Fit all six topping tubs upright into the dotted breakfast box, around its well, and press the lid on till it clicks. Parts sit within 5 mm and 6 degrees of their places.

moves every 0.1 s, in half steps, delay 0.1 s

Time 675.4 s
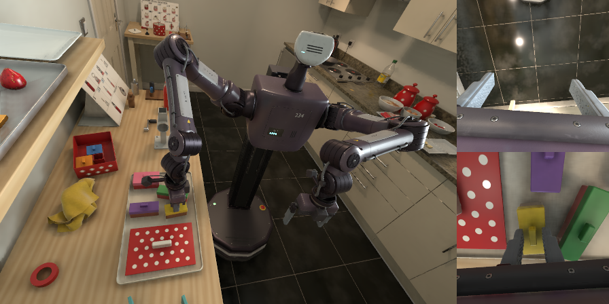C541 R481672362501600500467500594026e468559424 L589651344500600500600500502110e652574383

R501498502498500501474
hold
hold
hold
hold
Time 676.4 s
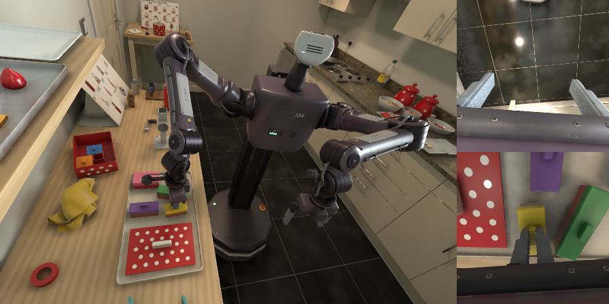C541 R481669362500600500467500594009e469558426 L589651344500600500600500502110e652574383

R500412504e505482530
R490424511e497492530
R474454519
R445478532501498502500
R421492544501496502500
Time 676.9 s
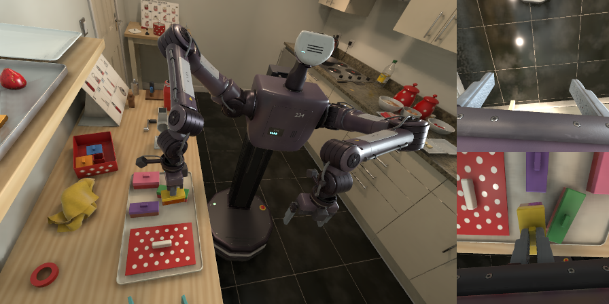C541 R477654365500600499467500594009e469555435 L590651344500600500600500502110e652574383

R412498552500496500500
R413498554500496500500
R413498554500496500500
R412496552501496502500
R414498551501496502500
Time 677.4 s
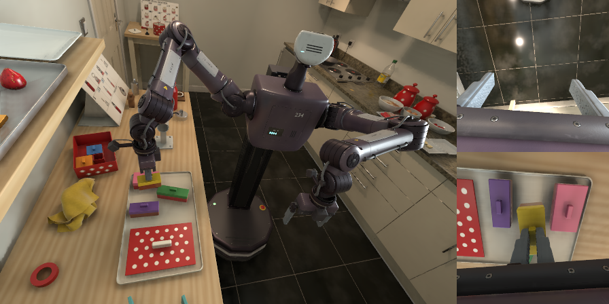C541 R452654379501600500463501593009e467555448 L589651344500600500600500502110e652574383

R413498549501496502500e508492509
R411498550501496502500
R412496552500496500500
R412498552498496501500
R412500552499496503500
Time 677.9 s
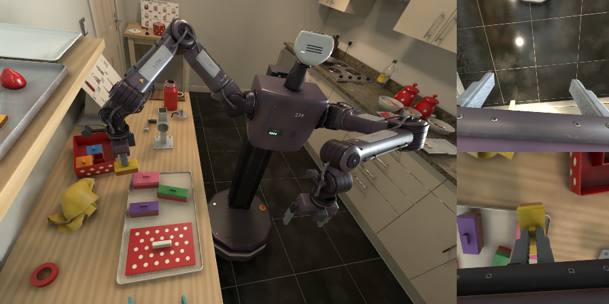C541 R428654392501600500459500591009e468554452 L589651344500600500600500502110e652574383

R414504551501496502500
R417506552501496502500
R429506544500496500500
R446506534500496500500
R464502522
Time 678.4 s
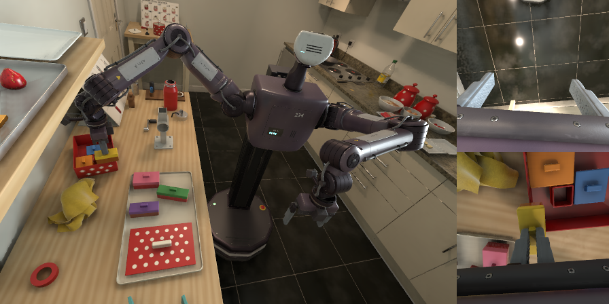C541 R404656406501600500455500589009e465558449 L589651344500600500600500502110e652574383

R481500514499498503500
R494498509
R500498504
hold
R501498502
hold
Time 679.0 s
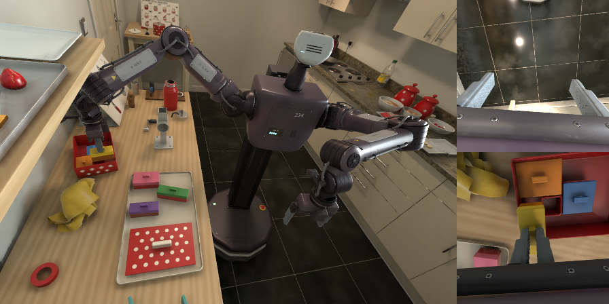C541 R401656408500600500454500589009e464559448 L590651344500600500600500502110e652574383

R502502499
R503508498501500497500
R503516498
R503522501
R502526503
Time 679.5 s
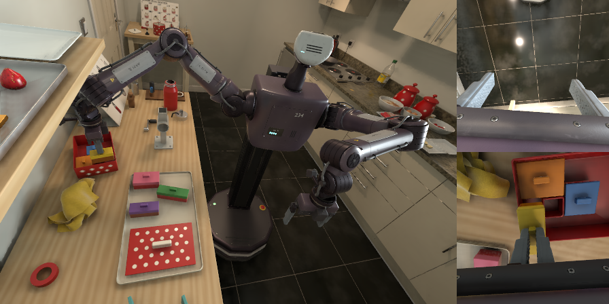C541 R401658407501600500454500589009e463560447 L589651344500600500600500502110e652574383

R502530503
R504530502
R504528502
R504526502
R502522503
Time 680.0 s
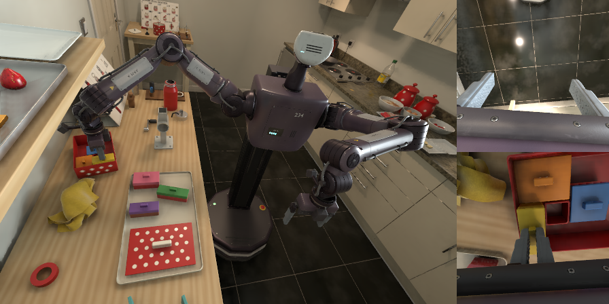C541 R401667407501600501455500589009e460564447 L589651344500600500600500502110e652574383

R502516503
R501512502
R503508501
R504504502
hold
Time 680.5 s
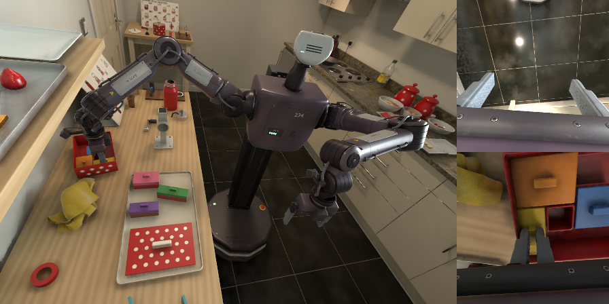C541 R401672407501600501454500589009e459567447 L589651344500600500600500502110e652574383

hold
R502500503500500500514
R501500502500500500508
hold
hold
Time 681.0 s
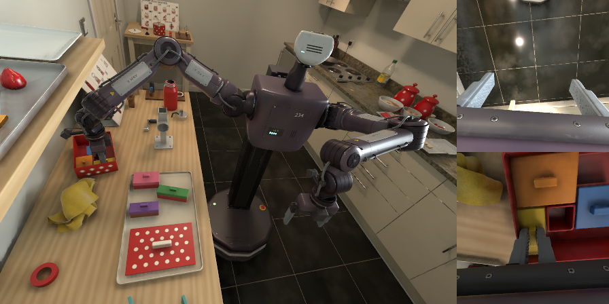C541 R401672407501600500454500589018e459567447 L590651344500600500600500502110e652574383

hold
R504496502
R504484502
R502466503
R510450501498500501509
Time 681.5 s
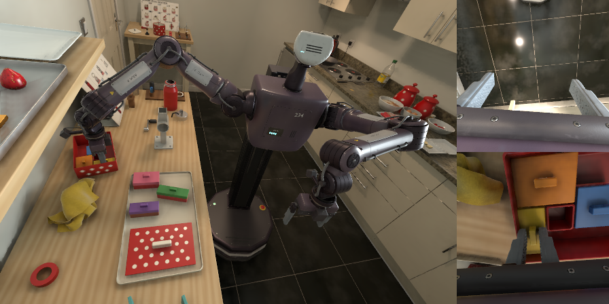C541 R401671407501600500454500589017e459567447 L589651344500600500600500502110e652574383

R524438497498504501500
R549442491500508500500
R580460481500512500500
R597480475500514500500
R604496474500512500500
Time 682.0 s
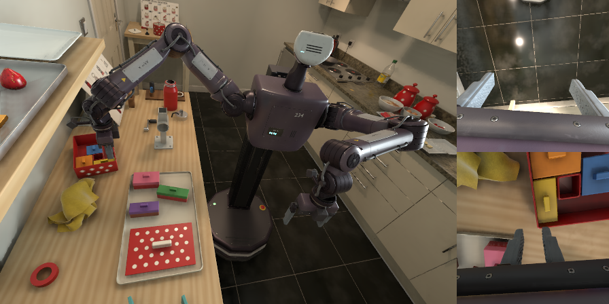C541 R414658403500600500461500592026e465558452 L590651344500600500600500502110e652574383

R602510475500512500500
R602522475500514500500
R591526477500514500500
R576526482500514500500
R556522489499512498500
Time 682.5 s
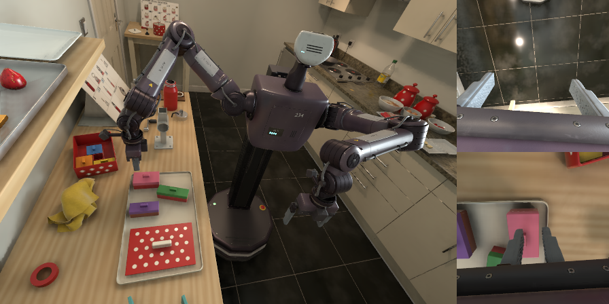C541 R440663395499600500473500596026e466557459 L589651344500600500600500502110e652574383

R536514494499506498500
R520506497500504500500
R509502499500502500500
hold
hold
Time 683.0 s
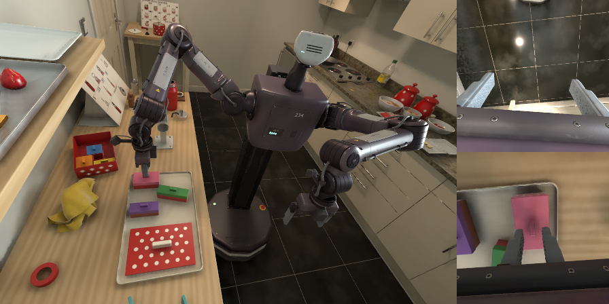C541 R447666394500600500478500598026e465560459 L589651344500600500600500502110e652574383

hold
R501506502
R500516500
R501522502
R501524502
R502518503
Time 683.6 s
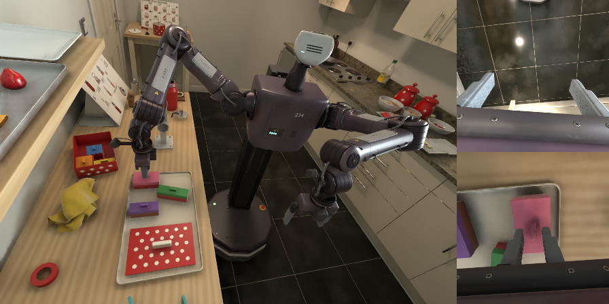C541 R447670393500600500478500598026e463562457 L589651344500600500600500502110e652574383

R502510503
R504504502500500500500
hold
hold
R501498502500500500474
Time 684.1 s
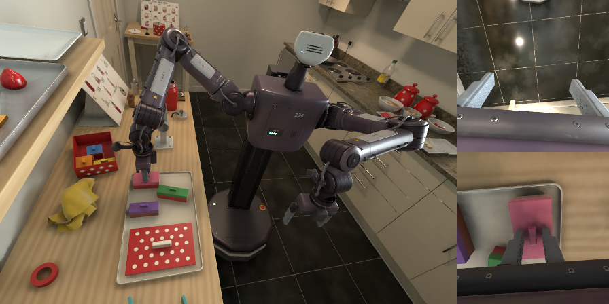C541 R447672393500600500478500598026e462563456 L589651344500600500600500502110e652574383

hold
hold
hold
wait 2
R501494502
R501482502
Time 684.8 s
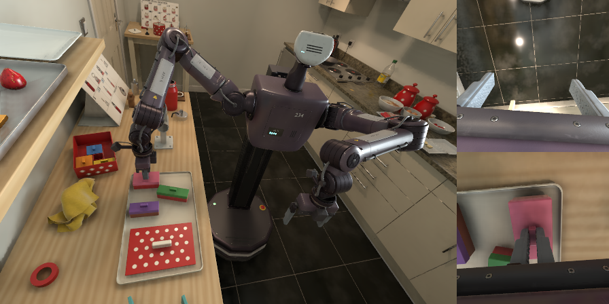C541 R447673393500600500478500598009e462563456 L589651344500600500600500502110e652574383

R501464502
R502434503e522470510
R501412506
R493426511500498500500
R477454519500496500500e509494515
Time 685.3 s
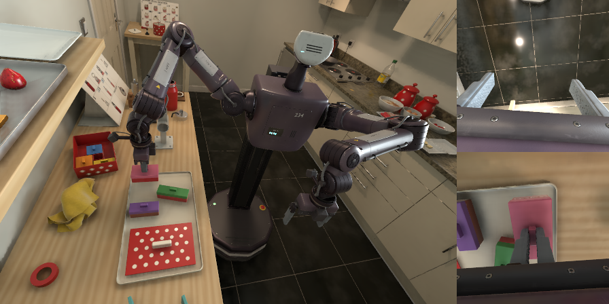C541 R446659394500600500478500598009e467557460 L589651344500600500600500502110e652574383

R448478537500494500500e497508518
R427494552500492500500
R419500559500492500500
R419498559500492500500
R422496560500492500500
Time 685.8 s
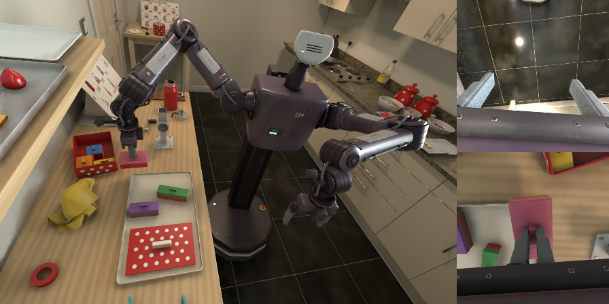C541 R431654404501600500472500596009e469556465 L589651344500600500600500502110e652574382

R420496561501492502500
R419496559499492503500
R419498559499492503500
R419500559500492500500
R419500559500492500500
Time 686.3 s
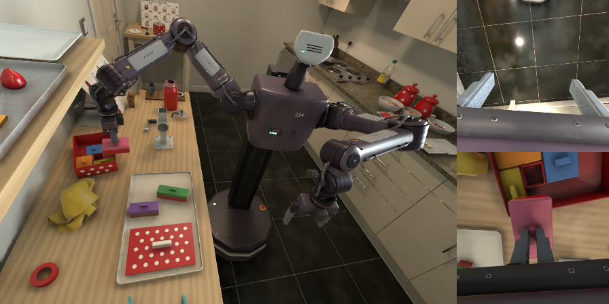C541 R408654420500600500465500594009e468556463 L589651344500600500600500502110e652574382

R421504558501492502500
R423506557501492502500
R434506550499492503500
R450506540499492503500
R467502527500494500500
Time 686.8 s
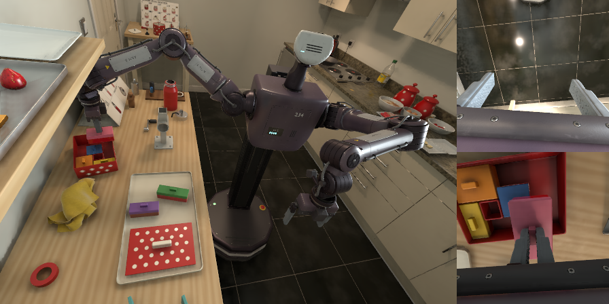C541 R387656435501600500457500590009e462563455 L589651344500600500600500502110e652574383

R482500516500496500500
R494500509
R500498504
hold
hold
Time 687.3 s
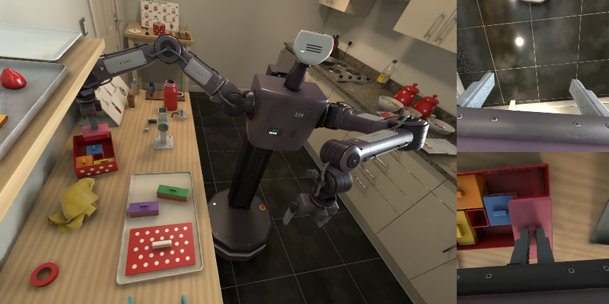C541 R381657439500600500454500589009e459566453 L589651344500600500600500502110e652574383

R504502502
R504508502501500502500
R504516502
R504522502
R504528502
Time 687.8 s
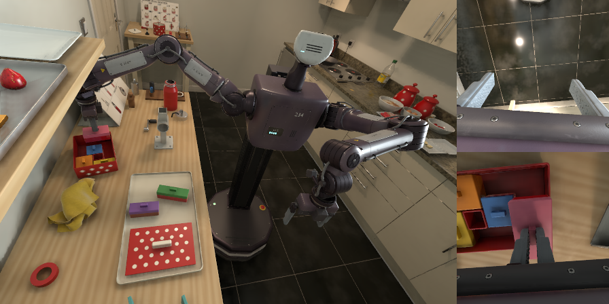C541 R382659439500600500454499589009e459567454 L589651344500600500600500502110e652574383

R503528501
R503528501
R504528502
R502524503
R502520503
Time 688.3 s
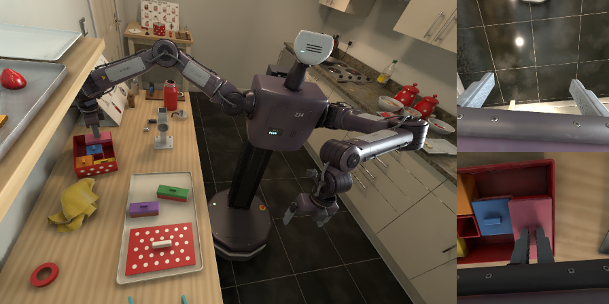C541 R382668439500600500454499589009e457571454 L589651344500600500600500502110e652574383

R503516501
R503512501
R502508503
R502504503
hold
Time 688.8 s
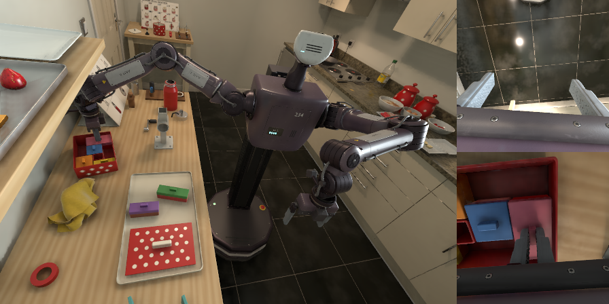C541 R382673439500600500454500589009e456573455 L589651344500600500600500502110e652574383

hold
R504500502500500500514
R504500502500500500508
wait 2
R501494502
R501476502
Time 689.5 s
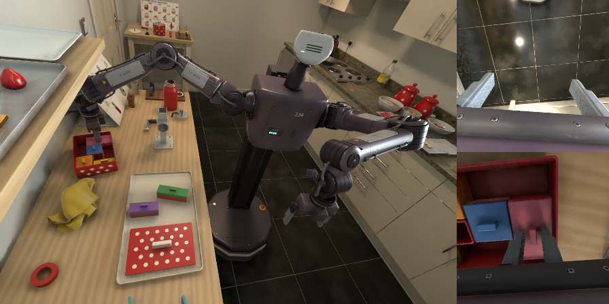C541 R382673439500600501454500589023e456574454 L589651344500600500600500502110e652574383

R503456501498500501503
R514442492
R529438478500502500500
R547450454500506500500
R565470434500508500500
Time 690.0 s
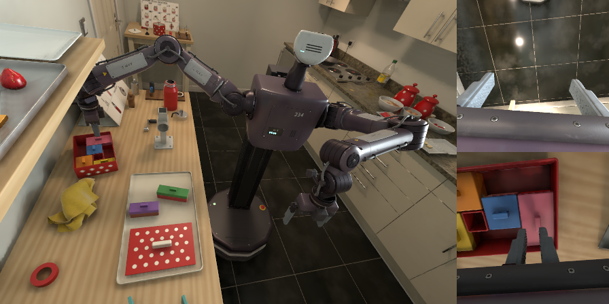C541 R384662437499600500455500589017e459566455 L589651344500600500600500502110e652574383

R573486424500506500500
R575494423500506500500
R576498425499508498500
R576498425499508498500
R573498424499506498500
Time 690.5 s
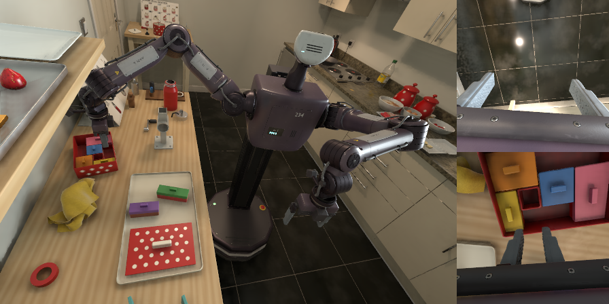C541 R403658416499600500461500592026e464559457 L589651344500600500600500502110e652574382

R573498424500506500500
R576500425500506500500
R576500425499506498500
R574498426499506498500
R573498424500506500500
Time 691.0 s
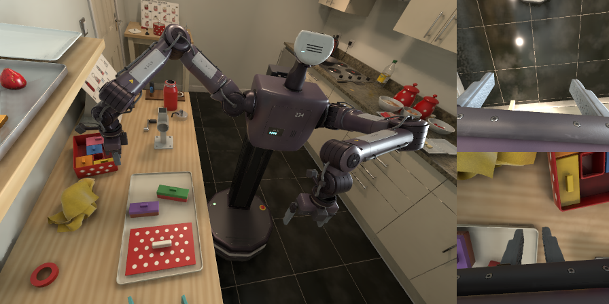C541 R423658394500600500467500594026e464560454 L589651344500600500600500502110e652574383

R575502423500508500500
R576508425499508498500
R574514426497506499500
R572522427498506501500
R563526438500506500500
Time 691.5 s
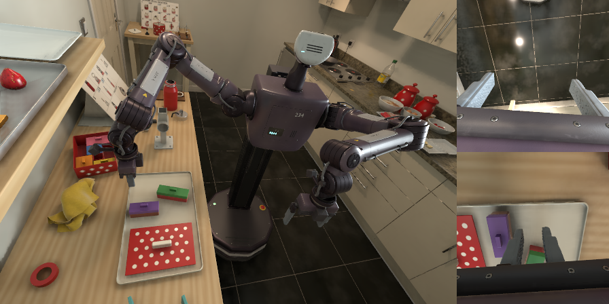C541 R443660372500600500473500596026e460564442 L589651344500600500600500502110e652574383

R549524453499506498500
R532516468497504499500
R520508483497504499500
R510502494500502500500
R504498500500500500500
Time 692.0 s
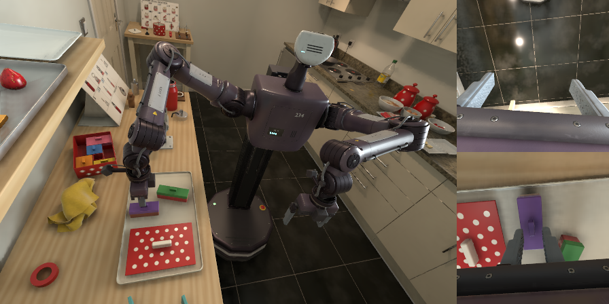C541 R454666360500600500478500598026e460568430 L589651344500600500600500502110e652573383

hold
hold
R500508504
R500518504
R500522504
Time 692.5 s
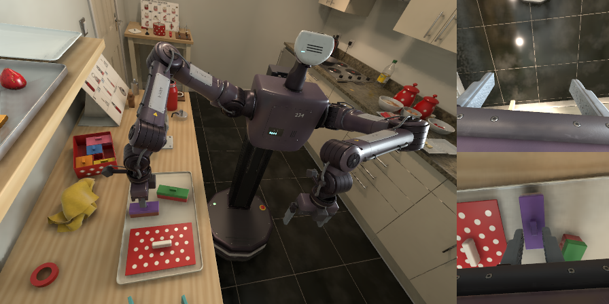C541 R455667360500600500478500598026e460569430 L589651344500600500600500502110e652573383

R499522503
R501518502
R502510503
R502502503
hold
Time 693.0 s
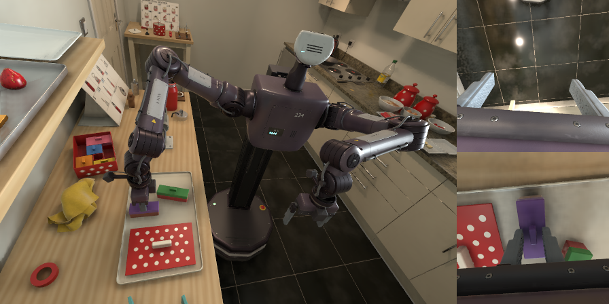C541 R454672360500600500478500598026e459571429 L589651344500600500600500502110e652573383

hold
R501498502500500500474
hold
hold
R502496503
hold
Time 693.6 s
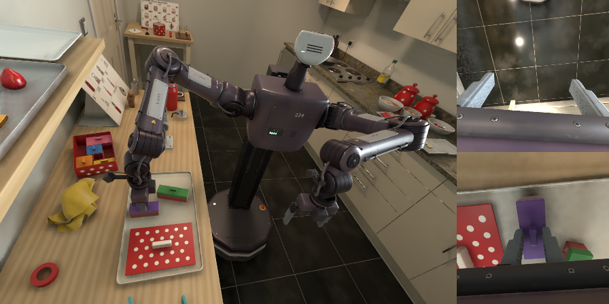C541 R454672360500600500478500598026e459571429 L589651344500600500600500502110e652573383

hold
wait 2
R502496503
R502484503
R502464503
R502432503
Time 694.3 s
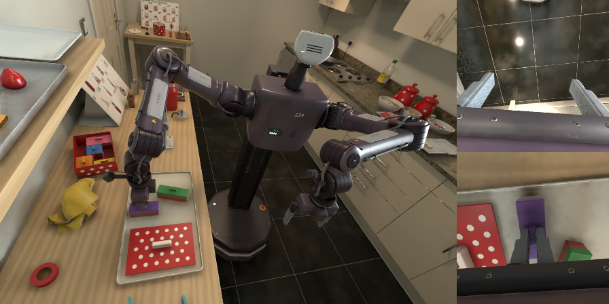C541 R454670360500600500478500598009e460569430 L589651344500600500600500502110e652573383

R501412506
R496426512500506500500
R486454523500516500500
R465478543500526500500
R450494559500532500500e498494539
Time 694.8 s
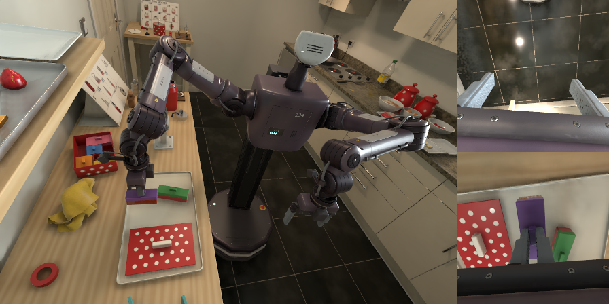C541 R453654362500600499484500599009e462564435 L590651344500600500600500502110e652573383

R445498567500534500500e502490541
R445496567501534502500e499498540
R447496566501534502500e496504540
R447498566500534500500e499504536
R445498567500534500500
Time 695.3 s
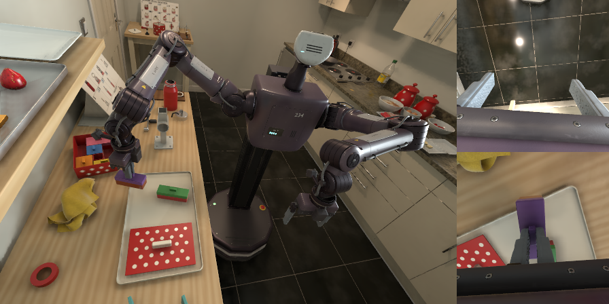C541 R438653379500600500516500599009e461564449 L589651344500600500600500502110e652574383

R445498567500534500500
R445496567501534502500
R445498567501536502500
R447498566500536500500
R447496566500534500500
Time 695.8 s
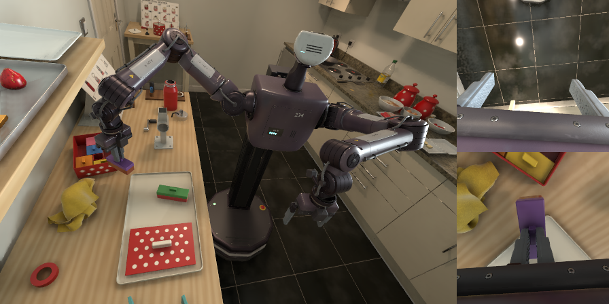C541 R422654397500600500547500588009e462564459 L589651344500600500600500502110e652574383

R446498564500534500500
R446502564500534500500
R446504564500534500500
R447506566501534502500
R456508555501534502500
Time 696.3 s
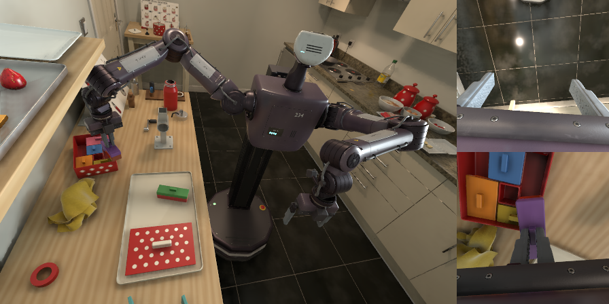C541 R406654414501600499574500568009e462565463 L589651344500600500600500502110e652574383

R467506542500532500500
R478504530500524500500
R488502519501516502500
R496500509
R500498504500502500500
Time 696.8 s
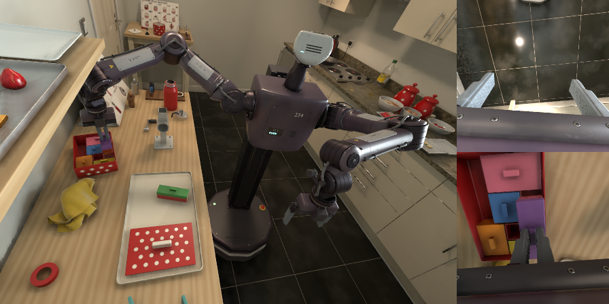C541 R397657425500600500589500546009e460568464 L589651344500600500600500502110e652574383

hold
hold
R504502502
R505508504
R504516502
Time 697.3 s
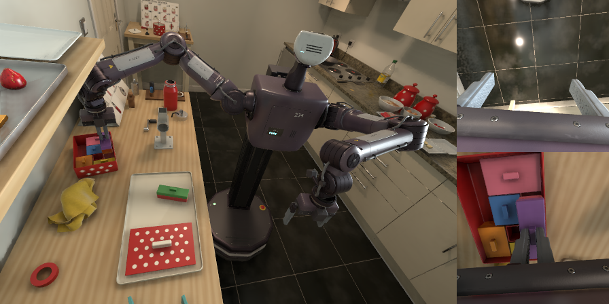C541 R397657425500600500589500546009e460569464 L589651344500600500600500502110e652574383

R504520502
R504526502
R502528503
R501528502
R503526501
